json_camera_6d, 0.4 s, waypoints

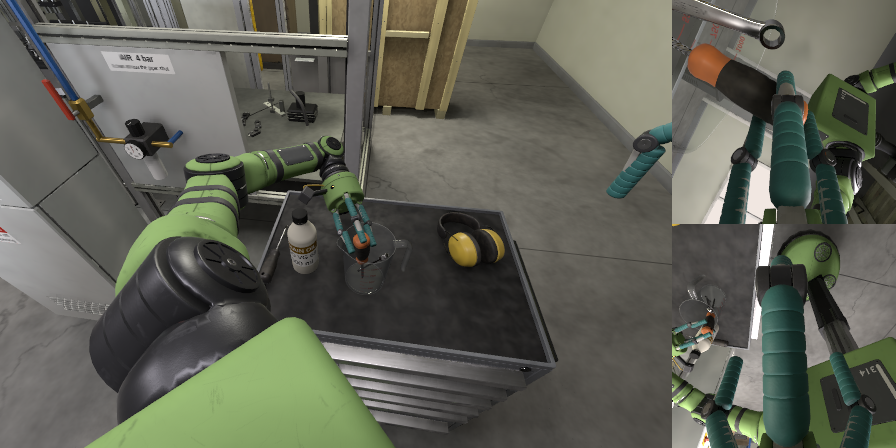R 281 8 230, 0 68 73, 60 59 -55, 102. L 51 36 590, 31 86 -40, 81 -46 -37, 39. Camera 645, 0 -68 -73
{"right": {"position": [0.281, 0.008, 0.230], "rotation": [0.801, -0.438, 0.409, 0.599, 0.585, -0.546], "gripper": 0.102}, "left": {"position": [0.051, 0.036, 0.590], "rotation": [0.504, 0.203, 0.839, 0.805, -0.462, -0.372], "gripper": 0.039}}

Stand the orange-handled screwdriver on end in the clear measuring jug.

{"right": {"position": [0.281, 0.008, 0.230], "rotation": [0.801, -0.438, 0.408, 0.599, 0.585, -0.547], "gripper": 0.102}, "left": {"position": [0.052, 0.038, 0.592], "rotation": [0.504, 0.202, 0.840, 0.805, -0.461, -0.372], "gripper": 0.000}}
